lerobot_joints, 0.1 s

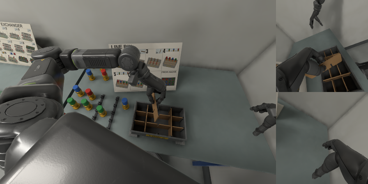R joints 64 78 -72 123 -127 61 -128, 426 -329 1026, 0 0 -100, 100 1 0, 96, tips 15 -12 123, 21 106 124, 4 106 125, -13 107 122, -28 104 102. L joints 63 55 -70 128 88 -57 8, 302 78 1042, -24 -14 -96, -43 90 -2, 1, tips 15 -38 124, 23 -54 125, 7 -53 125, -10 -42 59, -22 -41 54. Torso joints 395. Base. Head 28 56. Camera 54 32 1475, 49 26 -83, 47 -88 0
{"right_j1.pos": 63.5, "right_j2.pos": 78.0, "right_j3.pos": -71.8, "right_j4.pos": 122.6, "right_j5.pos": -126.9, "right_j6.pos": 60.9, "right_j7.pos": -128.1, "right_grip.pos": 100, "right_thumb_x.pos": 15.0, "right_thumb_y.pos": -12.0, "right_thumb_z.pos": 123.1, "right_index_x.pos": 21.1, "right_index_y.pos": 105.7, "right_index_z.pos": 124.2, "right_middle_x.pos": 4.0, "right_middle_y.pos": 106.2, "right_middle_z.pos": 125.3, "right_ring_x.pos": -12.5, "right_ring_y.pos": 106.7, "right_ring_z.pos": 121.6, "right_little_x.pos": -28.2, "right_little_y.pos": 104.4, "right_little_z.pos": 102.2, "left_j1.pos": 62.8, "left_j2.pos": 55.2, "left_j3.pos": -70.0, "left_j4.pos": 128.3, "left_j5.pos": 87.7, "left_j6.pos": -57.3, "left_j7.pos": 7.9, "left_grip.pos": 1, "left_thumb_x.pos": 15.3, "left_thumb_y.pos": -37.8, "left_thumb_z.pos": 124.4, "left_index_x.pos": 23.3, "left_index_y.pos": -54.5, "left_index_z.pos": 125.0, "left_middle_x.pos": 6.6, "left_middle_y.pos": -52.6, "left_middle_z.pos": 125.3, "left_ring_x.pos": -10.3, "left_ring_y.pos": -41.6, "left_ring_z.pos": 59.3, "left_little_x.pos": -21.7, "left_little_y.pos": -41.2, "left_little_z.pos": 53.8, "t1.pos": 395.4, "forward.pos": 0.0, "left.pos": 0.0, "turn_left.pos": 0.0, "pan.pos": 28.0, "tilt.pos": 55.9}

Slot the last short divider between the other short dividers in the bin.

{"right_j1.pos": 63.6, "right_j2.pos": 78.0, "right_j3.pos": -71.7, "right_j4.pos": 122.6, "right_j5.pos": -126.8, "right_j6.pos": 60.9, "right_j7.pos": -128.1, "right_grip.pos": 100, "right_thumb_x.pos": 14.9, "right_thumb_y.pos": -11.9, "right_thumb_z.pos": 123.1, "right_index_x.pos": 21.1, "right_index_y.pos": 105.6, "right_index_z.pos": 124.2, "right_middle_x.pos": 3.9, "right_middle_y.pos": 106.2, "right_middle_z.pos": 125.3, "right_ring_x.pos": -12.6, "right_ring_y.pos": 106.7, "right_ring_z.pos": 121.6, "right_little_x.pos": -28.2, "right_little_y.pos": 104.3, "right_little_z.pos": 102.2, "left_j1.pos": 60.6, "left_j2.pos": 48.0, "left_j3.pos": -73.6, "left_j4.pos": 125.5, "left_j5.pos": 83.0, "left_j6.pos": -56.0, "left_j7.pos": 6.4, "left_grip.pos": 0, "left_thumb_x.pos": 15.4, "left_thumb_y.pos": -43.4, "left_thumb_z.pos": 122.8, "left_index_x.pos": 22.9, "left_index_y.pos": -52.4, "left_index_z.pos": 124.3, "left_middle_x.pos": 6.3, "left_middle_y.pos": -49.8, "left_middle_z.pos": 124.1, "left_ring_x.pos": -10.5, "left_ring_y.pos": -41.8, "left_ring_z.pos": 59.2, "left_little_x.pos": -20.9, "left_little_y.pos": -40.3, "left_little_z.pos": 54.4, "t1.pos": 395.1, "forward.pos": -0.1, "left.pos": -0.1, "turn_left.pos": 0.0, "pan.pos": 28.0, "tilt.pos": 55.9}
